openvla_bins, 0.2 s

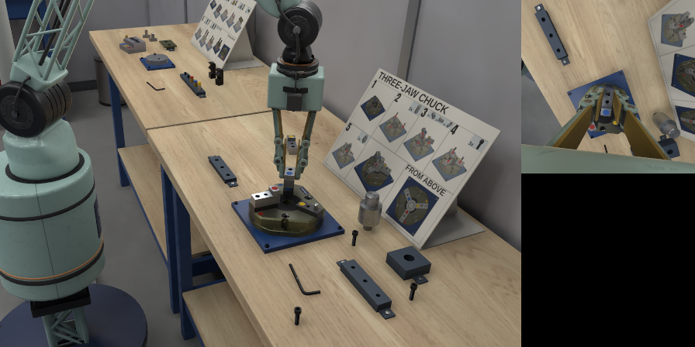R 71 -15 1262, -3 87 50, 99 8 -8, 24. Base. Camera 717, 3 -87 -50

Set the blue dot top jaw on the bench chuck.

128 135 132 128 128 128 0 128 128 128
